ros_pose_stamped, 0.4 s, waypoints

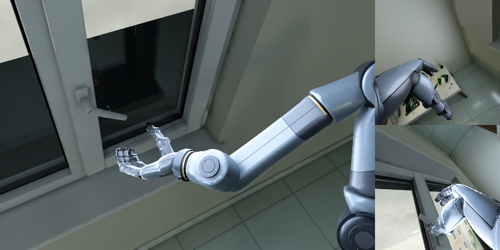R 376 -632 1358, 9 -99 -10, 70 13 -71, 64, tips 17 7 124, 27 86 125, 6 87 125, -16 87 121. L 503 -52 1616, 0 0 -100, -100 0 0, 96, tips 17 13 122, 29 -106 124, 6 -107 125, -18 -107 121. Camera 570 -255 2085, -36 -42 -83, -86 49 13
right_pose: {position: {x: 0.3757, y: -0.6320, z: 1.3585}, orientation: {x: 0.250, y: 0.697, z: -0.609, w: 0.284}}
right_gripper: {position: 0.0636}
right_thumb: {thumb_x: 0.0168, thumb_y: 0.0066, thumb_z: 0.1236}
right_index: {index_x: 0.0272, index_y: 0.0864, index_z: 0.1251}
right_middle: {middle_x: 0.0056, middle_y: 0.0869, middle_z: 0.1248}
right_ring: {ring_x: -0.0162, ring_y: 0.0872, ring_z: 0.1207}
left_pose: {position: {x: 0.5030, y: -0.0522, z: 1.6159}, orientation: {x: 0.707, y: -0.707, z: 0.000, w: 0.000}}
left_gripper: {position: 0.0960}
left_thumb: {thumb_x: 0.0168, thumb_y: 0.0126, thumb_z: 0.1220}
left_index: {index_x: 0.0291, index_y: -0.1059, index_z: 0.1235}
left_middle: {middle_x: 0.0056, middle_y: -0.1069, middle_z: 0.1246}
left_ring: {ring_x: -0.0180, ring_y: -0.1070, ring_z: 0.1210}

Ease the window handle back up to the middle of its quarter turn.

finished: true
